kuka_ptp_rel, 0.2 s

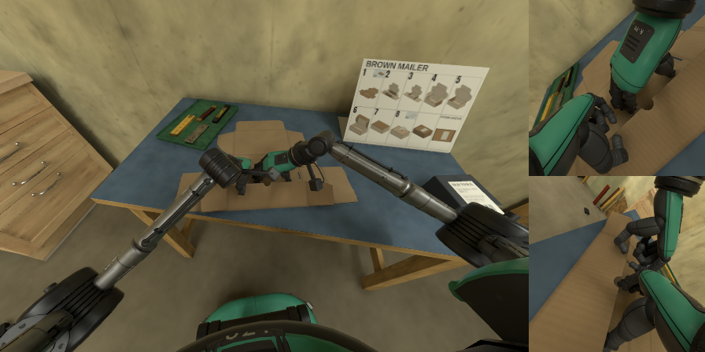R joints 43 45 -47 105 72 -59 -46, 487 -102 813, 23 -1 -97, 15 99 2, 96, tips 10 -10 123, 18 102 125, 3 101 124, -12 103 122, -28 101 104. L joints 36 17 -48 112 10 -87 39, 467 -8 834, 1 0 -100, -97 25 -1, 10, tips 17 -29 102, 17 -66 108, 7 -43 74, -10 -40 66, -21 -39 60. Torso joints 233. Base. Head -9 43. Camera 131 -12 1279, 63 -11 -77, -15 -99 2

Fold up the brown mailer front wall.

R: GRIP(81.2)
R: SET_thumb({thumb_x 0.4, thumb_y -1.6, thumb_z -0.3})
L: PTP_REL {A1 0.08, A2 -0.08, A3 0.02, A4 -0.28, A5 0.03, A6 0.15, A7 -0.07}
L: GRIP(15.6)
L: SET_thumb({thumb_x 0.1, thumb_y 0.9, thumb_z 0.9})
